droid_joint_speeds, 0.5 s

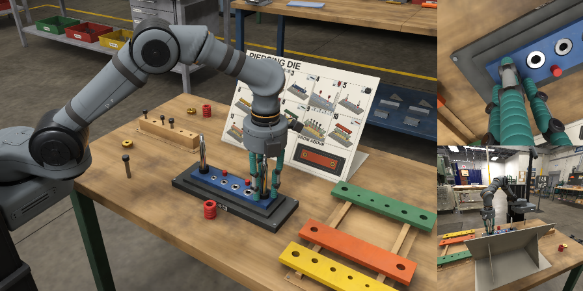R joints 76 -28 43 77 -19 70 99, 393 -483 61, 0 -1 -100, -25 97 -1, 35. Torso joints 759. Base. Camera -305 -853 686, 69 50 -53, 57 -82 -3

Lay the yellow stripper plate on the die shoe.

[-0.13, 0.18, -0.19, -0.29, -0.21, 0.60, -0.26, 0.73, 0.000, 0.000, 0.000, 0.000]
